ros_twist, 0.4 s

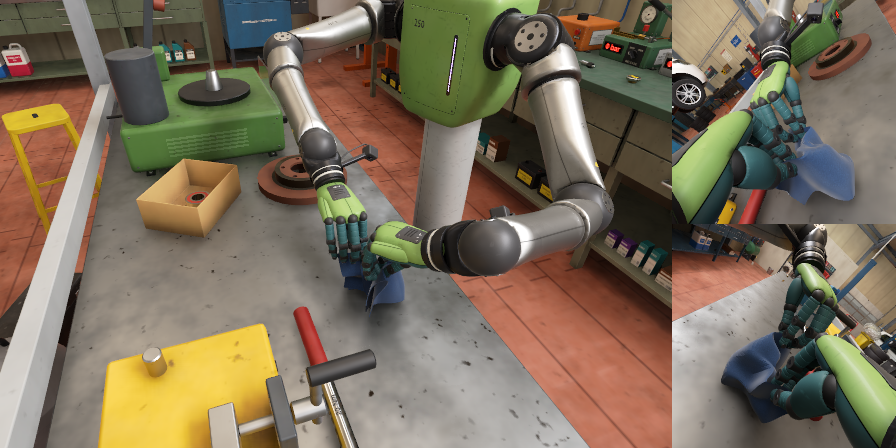R 534 250 74, 9 36 -93, 26 89 37, 0, tips 16 37 125, 22 51 126, 4 53 125, -12 47 121, -28 49 110. L 537 326 99, 6 -35 -93, -20 91 -36, 0, tips 16 -39 126, 21 -53 126, 4 -50 125, -12 -47 122, -28 -49 109. Camera 915 716 581, -47 -66 -59, -81 59 -1

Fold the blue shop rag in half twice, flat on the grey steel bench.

right_twist: {linear: {x: 0.026, y: 0.114, z: 0.068}, angular: {x: -0.14, y: 0.10, z: -0.22}}
right_gripper: {position: 0.000}
right_thumb: {thumb_x: 0.000, thumb_y: 0.000, thumb_z: 0.000}
right_index: {index_x: 0.000, index_y: 0.000, index_z: 0.000}
right_middle: {middle_x: 0.000, middle_y: 0.000, middle_z: 0.000}
right_ring: {ring_x: 0.000, ring_y: 0.000, ring_z: 0.000}
right_little: {little_x: 0.000, little_y: 0.000, little_z: 0.000}
left_twist: {linear: {x: 0.017, y: 0.174, z: 0.019}, angular: {x: 0.12, y: 0.07, z: 0.64}}
left_gripper: {position: 0.000}
left_thumb: {thumb_x: 0.000, thumb_y: 0.000, thumb_z: 0.000}
left_index: {index_x: 0.000, index_y: 0.000, index_z: 0.000}
left_middle: {middle_x: 0.000, middle_y: 0.000, middle_z: 0.000}
left_ring: {ring_x: 0.000, ring_y: 0.000, ring_z: 0.000}
left_little: {little_x: 0.000, little_y: 0.000, little_z: 0.000}
